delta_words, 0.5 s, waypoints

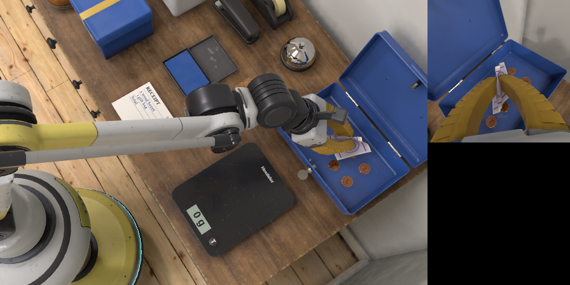R 297 940 308, 71 71 -4, -5 0 -100, 2. Camera 1022, 2 95 30, 100 -2 0

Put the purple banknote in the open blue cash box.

R right 7 down 51 near 1 tipaway 0 open 3
